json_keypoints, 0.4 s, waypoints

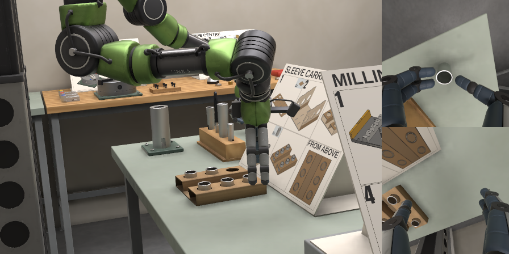R 377 -357 962, 0 -1 -100, -34 -94 1, 126, tips 0 -75 145, 12 74 147, -12 74 147. L 629 382 883, 0 0 -100, 90 -45 0, 33, tips 0 25 128, 12 -25 130, -12 -25 130. Base. Camera -8 -1388 1284, 23 95 -21, 97 -25 -6
{"right": {"points": [376.9, -356.6, 1082.1, 401.8, -288.6, 961.7, 351.7, -425.8, 962.5], "thumb": [0.0, -75.2, 145.3], "index": [11.5, 73.9, 146.6], "middle": [-11.5, 73.6, 146.7]}, "left": {"points": [628.7, 382.1, 1003.4, 653.1, 369.9, 883.6, 605.4, 393.7, 883.3], "thumb": [0.0, 25.4, 128.5], "index": [11.5, -24.9, 129.9], "middle": [-11.5, -25.2, 129.8]}, "base": [0.0, 0.0, 0.000]}

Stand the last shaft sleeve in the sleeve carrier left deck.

{"right": {"points": [376.8, -356.6, 1082.1, 401.7, -288.8, 961.7, 351.6, -425.7, 962.5], "thumb": [0.0, -75.9, 145.5], "index": [11.5, 73.4, 147.2], "middle": [-11.5, 73.6, 146.9]}, "left": {"points": [629.2, 382.5, 996.3, 651.6, 371.4, 876.4, 607.6, 393.3, 876.2], "thumb": [0.0, 21.4, 129.1], "index": [11.5, -21.0, 130.4], "middle": [-11.5, -21.3, 130.3]}, "base": [0.1, 0.0, 0.000]}
